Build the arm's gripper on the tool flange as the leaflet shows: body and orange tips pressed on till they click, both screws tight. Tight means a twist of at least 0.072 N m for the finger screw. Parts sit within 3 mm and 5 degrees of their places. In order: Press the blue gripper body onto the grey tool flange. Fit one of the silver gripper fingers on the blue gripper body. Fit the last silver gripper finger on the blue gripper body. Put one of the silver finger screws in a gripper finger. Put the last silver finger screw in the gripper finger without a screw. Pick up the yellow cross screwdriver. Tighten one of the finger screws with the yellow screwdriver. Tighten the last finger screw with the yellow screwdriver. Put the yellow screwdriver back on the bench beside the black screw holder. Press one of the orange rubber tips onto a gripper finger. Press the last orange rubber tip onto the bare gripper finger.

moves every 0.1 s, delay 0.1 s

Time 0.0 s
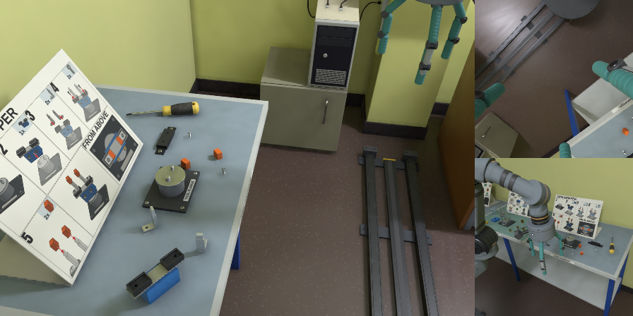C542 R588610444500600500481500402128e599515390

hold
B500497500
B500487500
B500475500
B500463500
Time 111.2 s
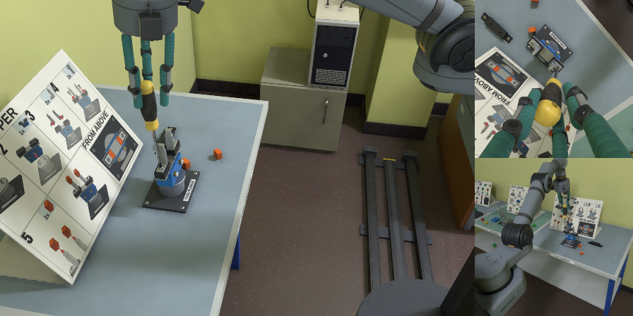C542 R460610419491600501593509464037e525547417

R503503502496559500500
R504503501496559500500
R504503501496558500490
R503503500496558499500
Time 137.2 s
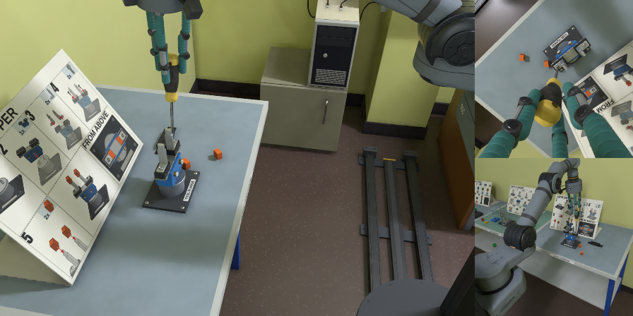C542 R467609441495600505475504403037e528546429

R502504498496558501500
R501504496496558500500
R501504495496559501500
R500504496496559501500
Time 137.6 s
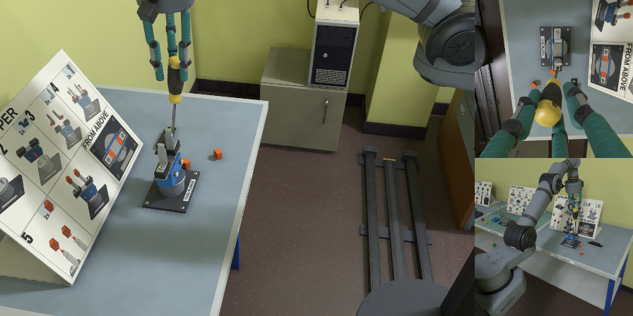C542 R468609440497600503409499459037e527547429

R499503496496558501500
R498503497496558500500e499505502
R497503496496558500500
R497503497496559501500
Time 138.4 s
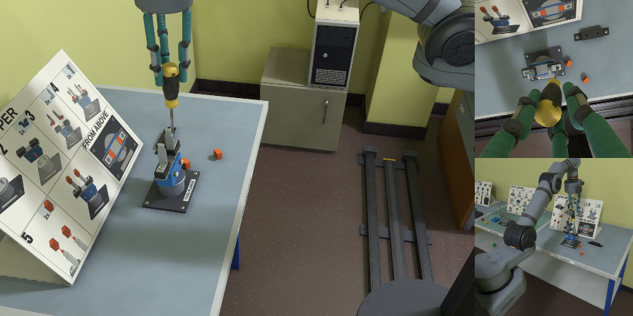C542 R467609437495600499471500596037e528546429

R501495500501477500500
R503497501503453500500
R503500502504444499500
R503500504503442499500
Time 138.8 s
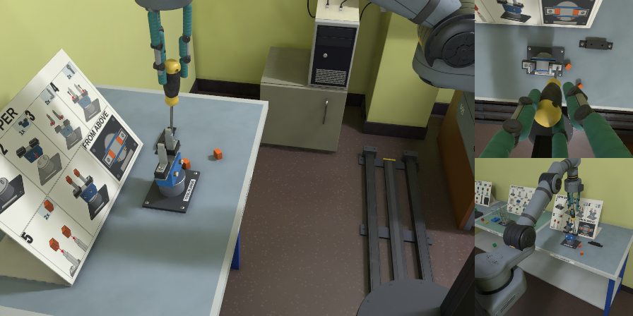C542 R467608437496600499433498575037e527546429

R502501504503442499500
R501500504503442499500
R500500504503441499500
R499500504503441499500
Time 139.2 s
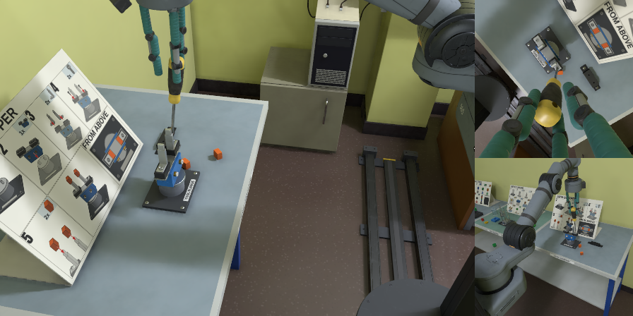C542 R468608439497600501400497496037e527547429

R498500504503442499500
R497500503503442500500
R497500503504441500500
R497500502504441499500
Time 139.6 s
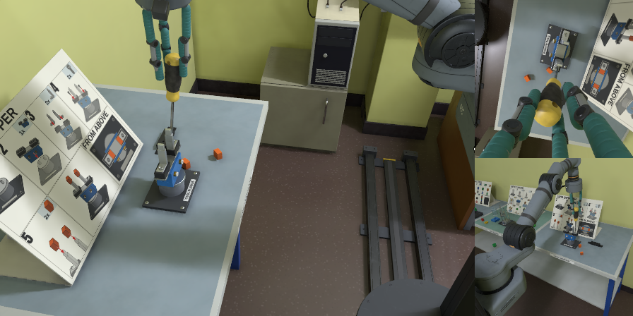C542 R467608441496600504440501420037e527547429

R497500501503442499500
R496500500503442499500
R496499499503442499500
R497499498503442499500
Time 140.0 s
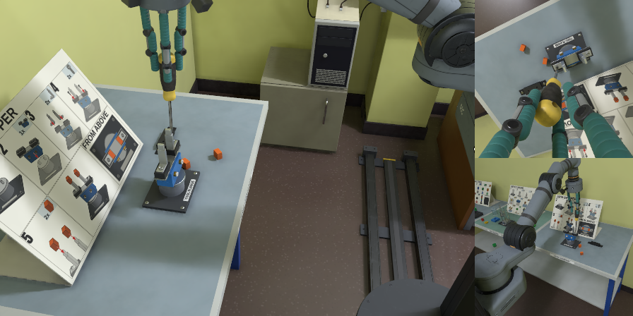C542 R465608441494600504525506403037e527546429

R497500497503442499500
R497500497503441499500
R498500496504441500500
R500500495504442500500
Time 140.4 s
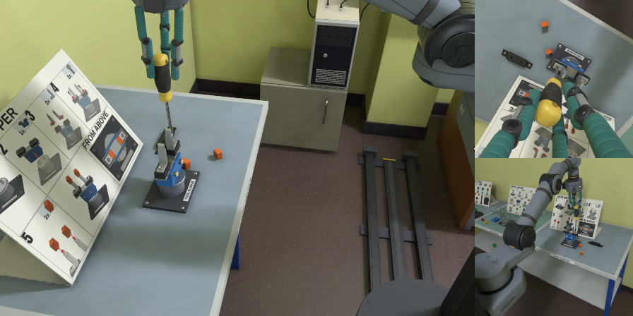C542 R464608440492600502590508458037e527547429

R501499496503442499500
R501499497503446499500
R500501498502466499500
R501500499501488500500
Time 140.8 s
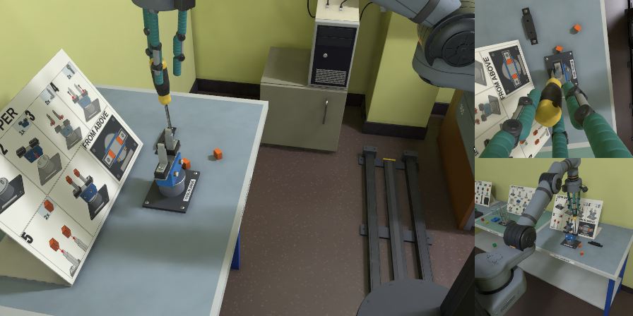C542 R464608438492600500593507537037e527546429

hold
hold
hold
hold
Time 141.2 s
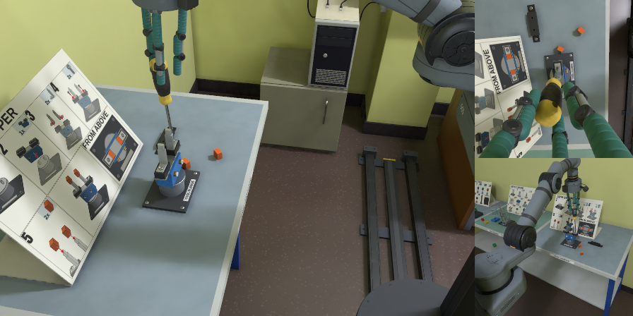C542 R464608438492600500591508541037e528545429

hold
R500500500
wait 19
R500500500
R499502501500504499500
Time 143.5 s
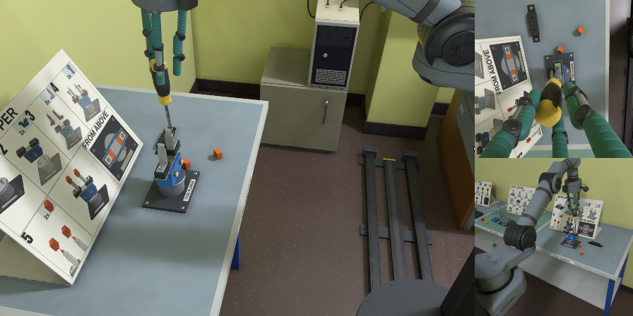C542 R464608438492600500591507541037e528546429

R499504502498524500500
R498505503497546501500e500502504
R500503504497557501500
R501503504496559501500
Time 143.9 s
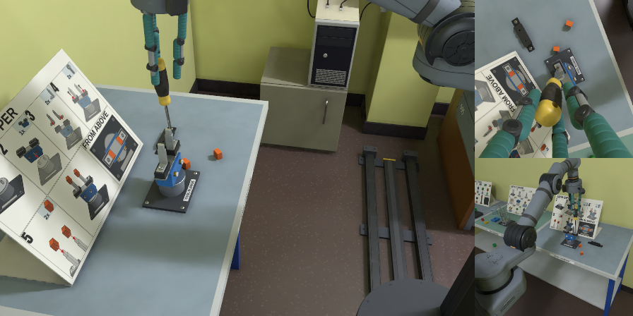C542 R464609439491600502600509495037e527547429

R502503503496558500500
R503503502496558500500
R503503501496559500500
R504503500496559500500
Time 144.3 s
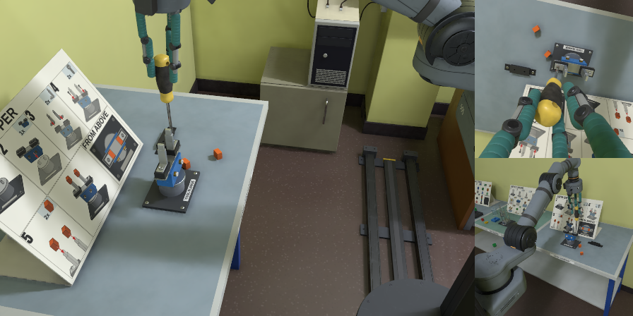C542 R465609441492600504559508420037e528546429

R503503500496558500500e498504501
R503503499496558500500
R503503499496559501500
R503503497496559501500
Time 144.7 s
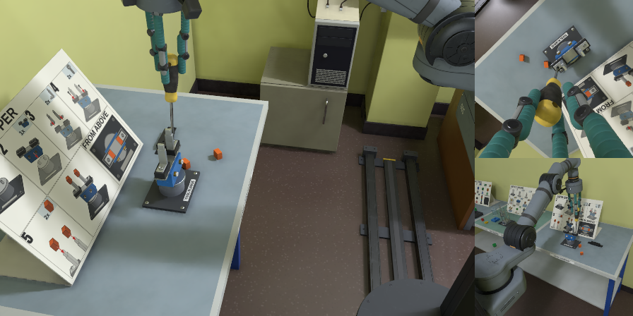C542 R466609441495600505486504401037e527547429

R502503497496558501500e500503502
R501503497496558501500
R501503497496559501500
R501503496497559501500
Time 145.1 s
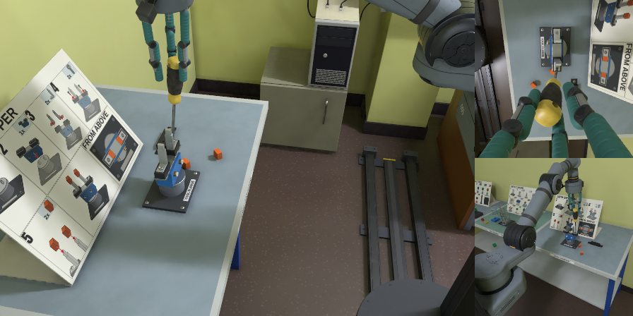C542 R468609440497600503409499459037e527547429

R500503496497558501500
R499503496496558500500e499503502
R497503497496559500500e498506502
R497503497496559501500
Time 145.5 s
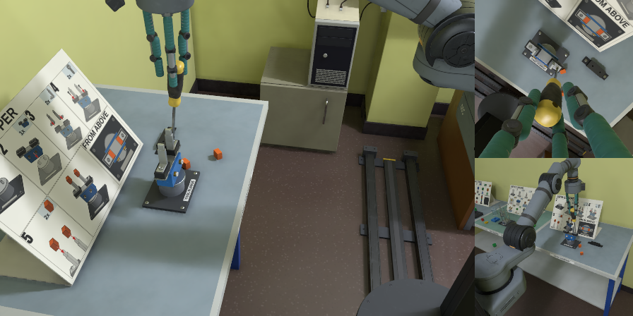C542 R468609438497600500410498545037e527546429

R497502497497558501500
R496500498497554500500
R497498499498534500500
R500495499500508500500
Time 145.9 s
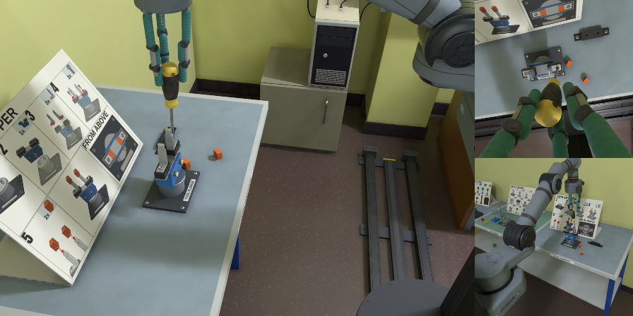C542 R466609437496600498471501596037e527547429

R503495500501477500500
R503497502502453500500
R502501503503443499500
R502501504504442499500
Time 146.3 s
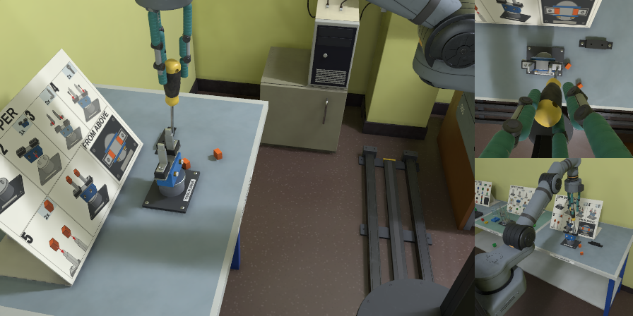C542 R467608438496600499433498575037e527546429

R502500504503442499500
R502499504503442499500
R500500504503442499500
R499501504503441499500
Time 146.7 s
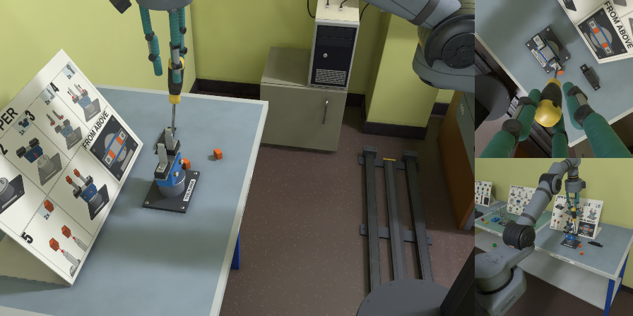C542 R468608439498600502400498496037e526547429

R499500503503441499500
R498499503503442499500
R497499503503442500500
R496500502503442499500
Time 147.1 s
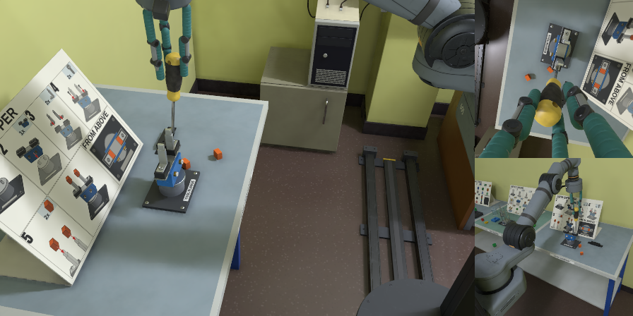C542 R467608441496600504440501420037e526547429

R496499501503441499500
R496500500503441499500
R496500498503442499500
R496500498503442499500
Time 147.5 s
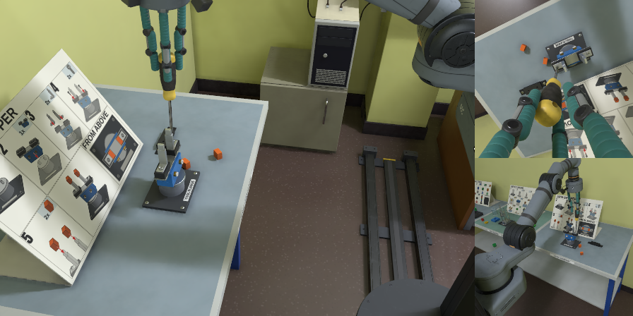C542 R465608441494600504525505403037e527547429

R496500497503442499500
R497500496503441499500
R498499495503441500500
R499499496503442500500
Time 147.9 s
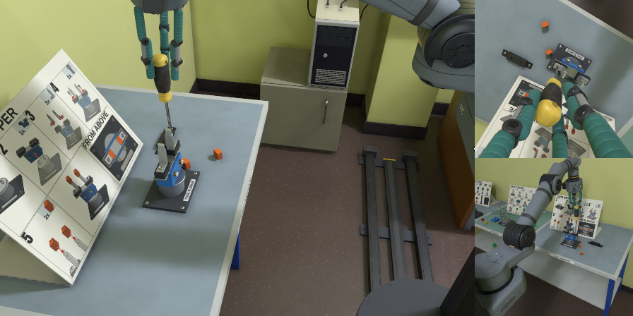C542 R464608440492600502591508458037e526548429

R501499496503442499500
R501500496503446499500
R501501497502466500500
R501500499501488500500
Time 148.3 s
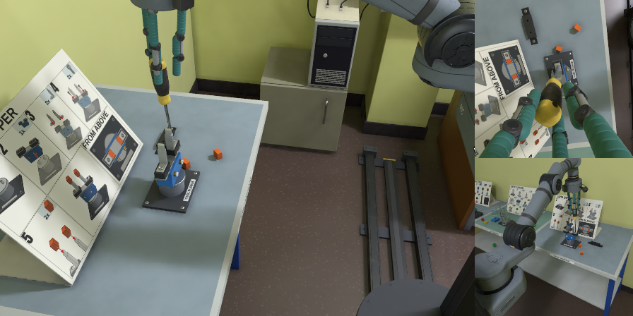C542 R464608438492600500595507531037e526547429

hold
hold
hold
hold
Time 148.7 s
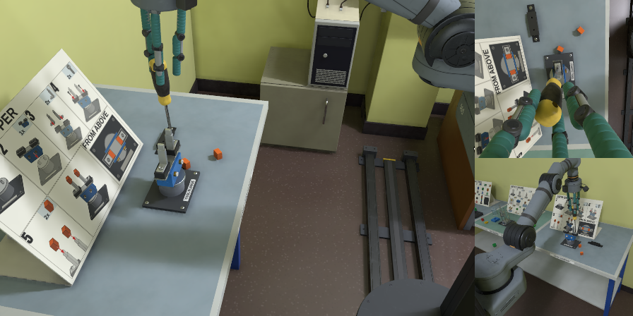C542 R464608438492600500591507541037e527547429

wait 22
R500501500
R501502501500504500500
R501504502499525500500e502500503
R500504503497546501500
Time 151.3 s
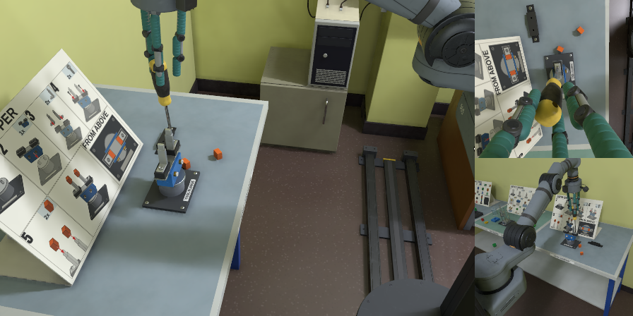C542 R464609438492600500592507539037e527546429

R500503504496556501500
R501503504496558500500
R501503503497559500500
R502503502497559500500
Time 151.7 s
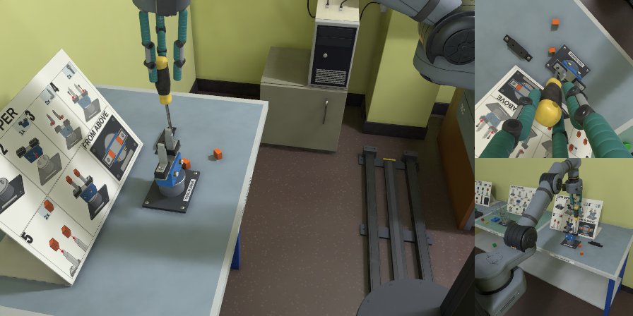C542 R464609440492600502592509463037e528546430

R503503502496558500500
R503503501496558500500e499504501
R503503500496559500500
R503503499496559501500
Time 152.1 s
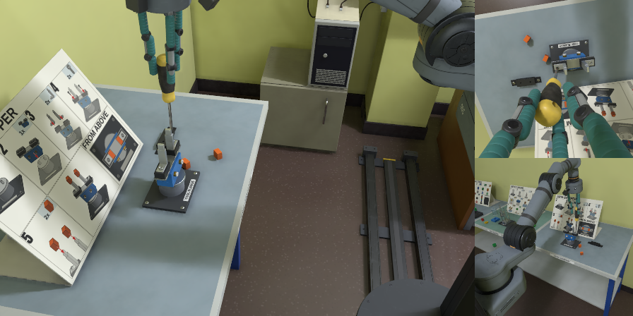C542 R465609441494600504529506405037e527546429

R503503498496558501500
R502503497496558501500
R501503497496558501500
R501503497496558501500e499503502
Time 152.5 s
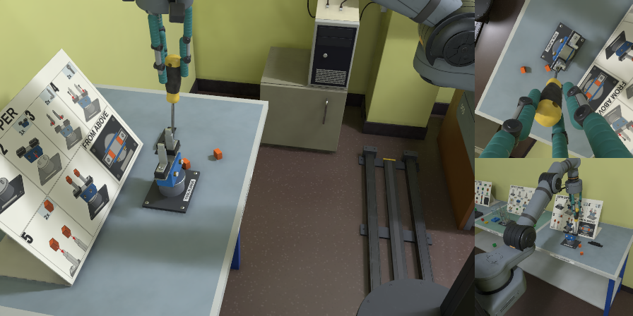C542 R467609441496600504444501417037e527546429

R500503497496559501500
R500503497496559501500
R499503496497559501500
R498503496497558501500
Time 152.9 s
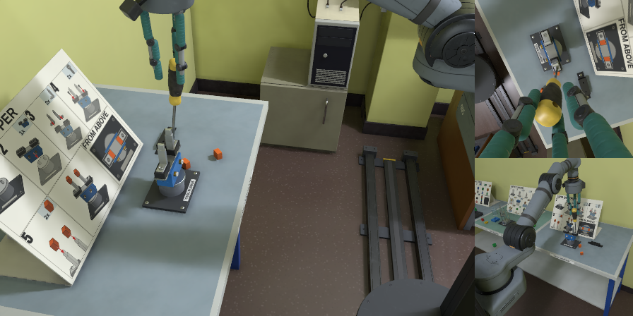C542 R468610439497600502400497491037e527546429

R497503497497558501500
R497503498496559501500
R496502499496559501500e500500503
R496501499497554500500
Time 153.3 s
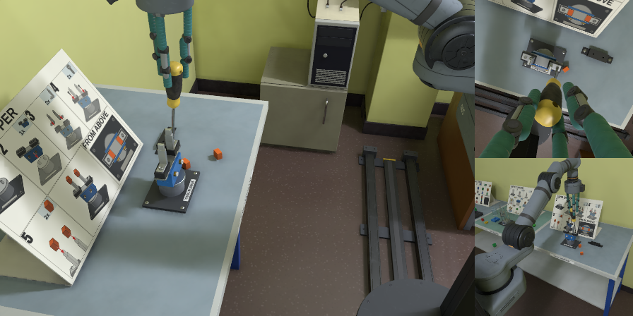C542 R468610438496600499430498572037e527545428

R497498500498534500500
R499496501500508500500
R501495501502477500500
R503497501503453500500
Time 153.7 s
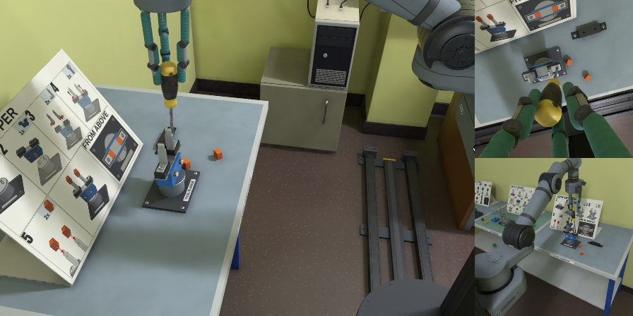C542 R466609438496600499473500596037e527546428

R503500502503443499500
R503501503503442499500
R502500503503442499500
R501499503503442499500
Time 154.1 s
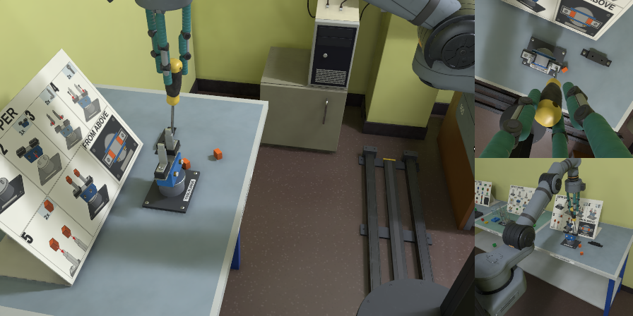C542 R468608439497600500413497549037e527546429

R500499503503442499500
R500500504503441499500
R499500504503441499500
R498500504503442499500
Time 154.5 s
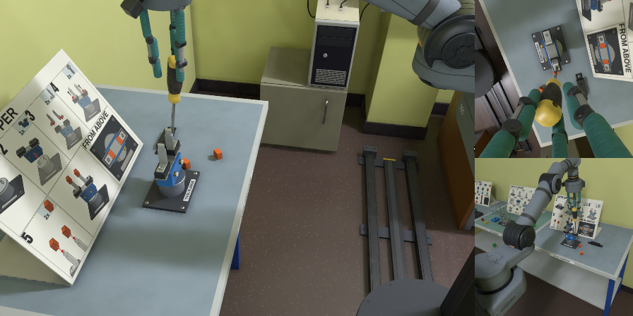C542 R468608440497600502407498463037e527547429

R497500502503442499500
R497499501503441499500
R497499500503441499500
R497500500503442499500
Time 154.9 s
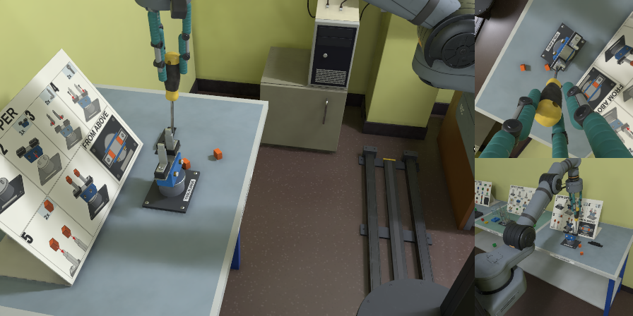C542 R466608441496600504470502405037e527547429

R497500499503442499500
R497500498503442499500
R497500497503442500500
R498500497503441500500
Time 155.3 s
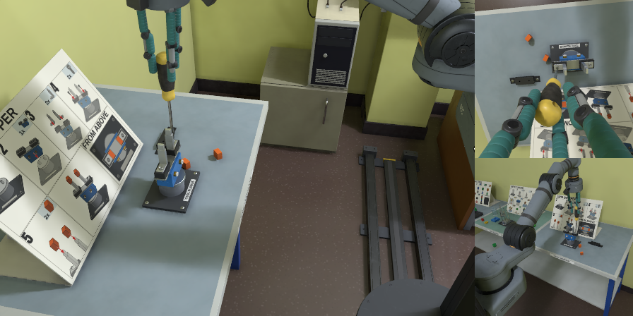C542 R465608441494600503554506416037e527547429

R499500497503441499500
R499500496503442499500
R499500495503442499500
R500499496503445499500
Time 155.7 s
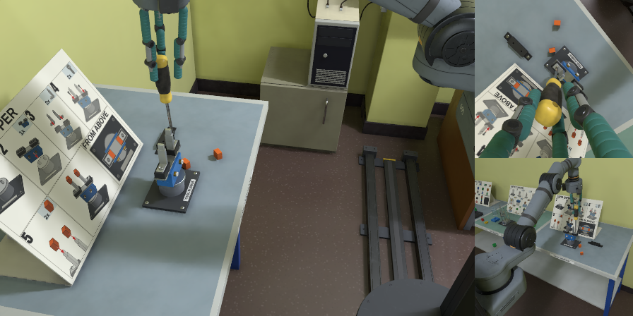C542 R464608439492600501599508490037e527546429

R501500498502466500500
hold
R500499501500498500500
hold
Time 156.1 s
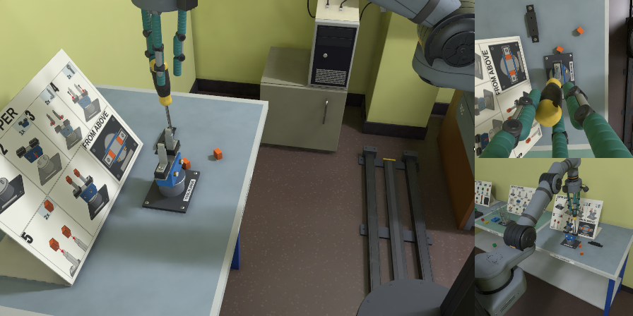C542 R464608438492600500591507541037e527546429

hold
hold
R501500500
hold
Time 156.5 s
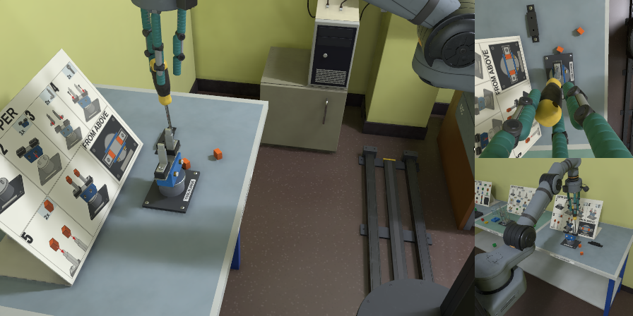C542 R464608438492600500591507542037e527547429

hold
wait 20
R500501500
R499503501500504500500
R499505502499525500500
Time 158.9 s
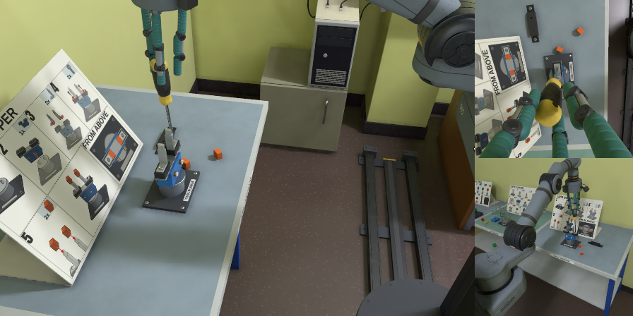C542 R464608438492600500591507541037e527547429

R499505503498547501500e501501503
R500504504497557501500e501501503
R500504504496558501500e500501502
R501504503496558500500
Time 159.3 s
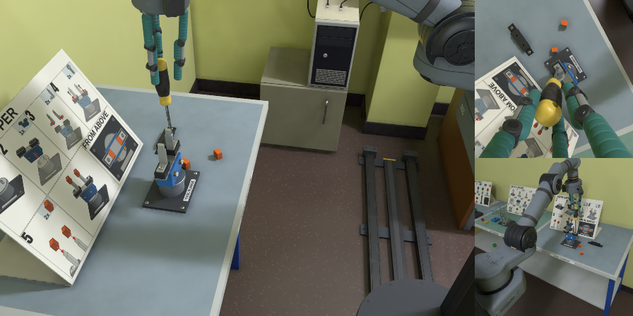C542 R464609439491600502598509484037e527547430

R502504502497559500500
R503504502497559500500
R503504502496559500500
R503504501496559500500
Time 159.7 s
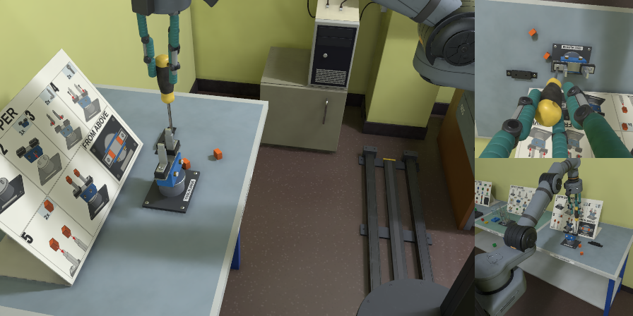C542 R465609441493600504549507413037e528546429

R503504499496558500500
R502504498497558500500e499504500
R502504498497559501500e499503502
R501504498496559501500e500501502
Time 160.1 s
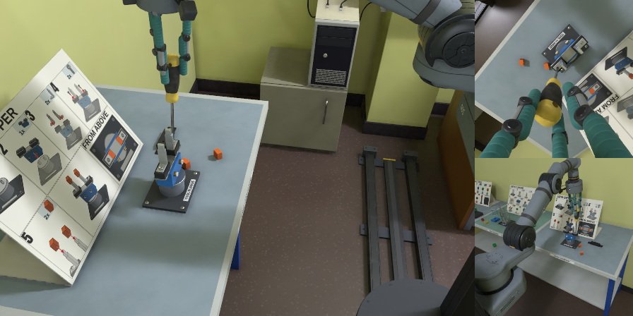C542 R467610441496600504464503407037e527547429

R501504498496559501500e500501502
R500504498497558501500
R499504497497558501500
R498503498497559501500
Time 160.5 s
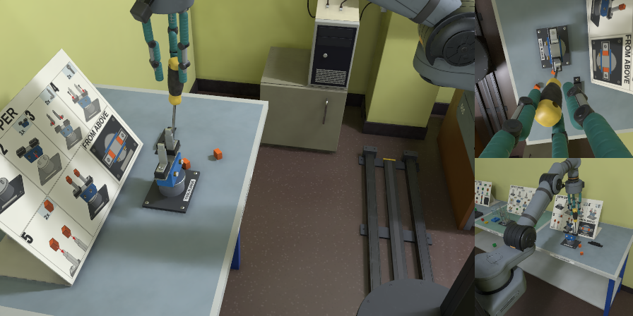C542 R468610440497600502405498469037e527547429

R497503498497559501500
R497503498497559501500
R497503498498559501500
R496502498498559500500
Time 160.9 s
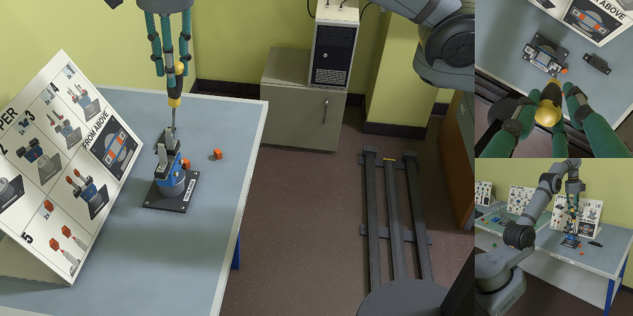C542 R468610438497600499416498554037e527546429

R496501499498554500500e499503500
R498498500499534500500e500502501
R500496502500508500500
R502496502501478500500
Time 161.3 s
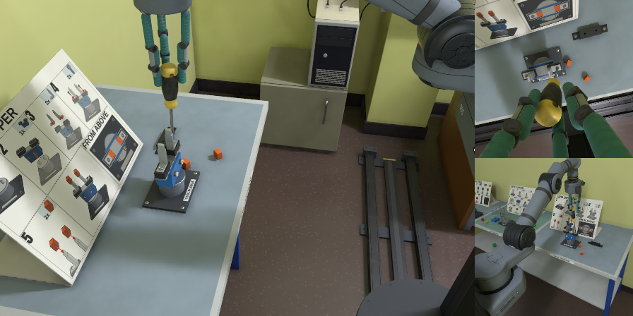C542 R466610437496600499474500596037e527546429

R503498501503454499500
R503499502503443499500
R502500502503442499500
R501501504503442499500
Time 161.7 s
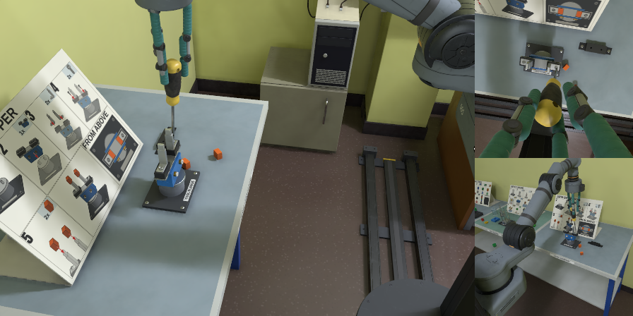C542 R467608438497600500426498567037e527547429

R501500504503441499500
R500500503503441499500
R499500503503442499500
R499500503503442499500
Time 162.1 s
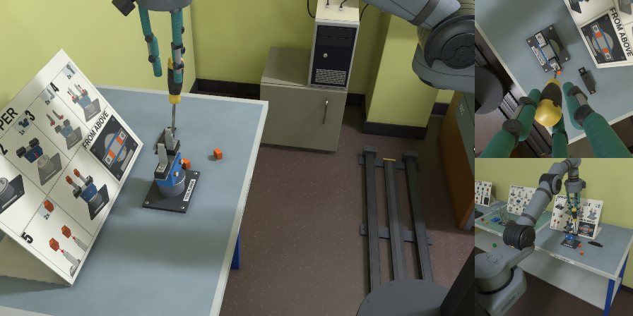C542 R468609440497600502401498485037e526547429

R498500503503441499500
R497499503503441499500
R497499501502442499500
R496500500503442499500
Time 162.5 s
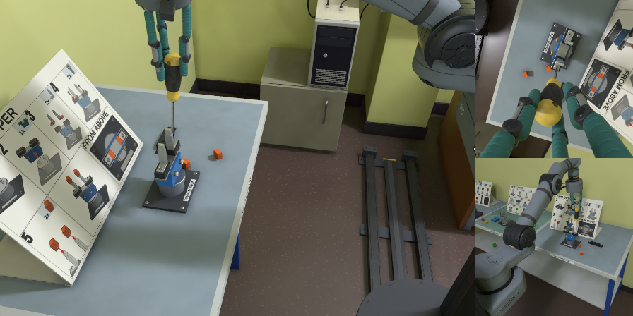C542 R467608441496600504449501414037e526547429

R496500500503442500500
R497500498503441499500
R497499498503441499500
R497499498503442499500
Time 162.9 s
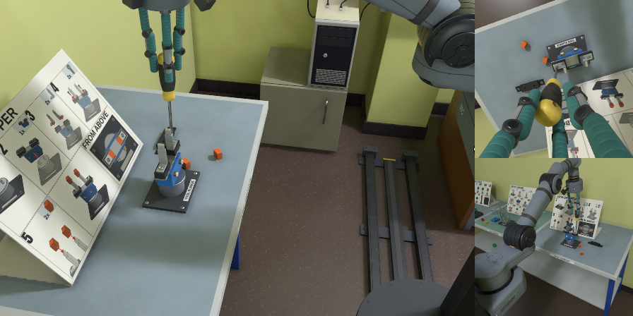C542 R465608441494600504535506406037e527547429

R498500497503442499500
R499500496503442499500
R499500496503441500500
R499500497503441500500
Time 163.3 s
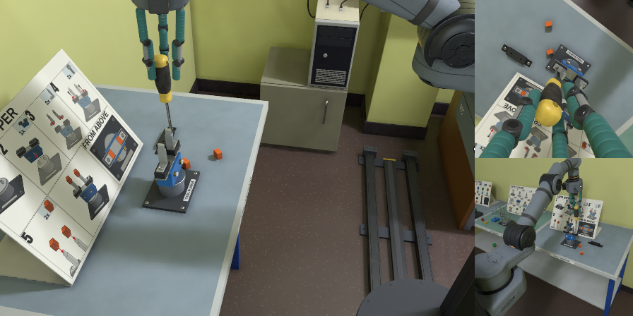C542 R464608440493600502594508468037e526547429

R500499498503446499500
R501499498502467499500
R500500498501488500500
hold
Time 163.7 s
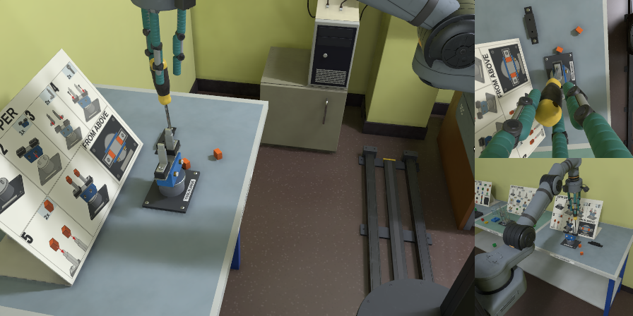C542 R464608439493600500592507539037e526548429

hold
hold
hold
hold
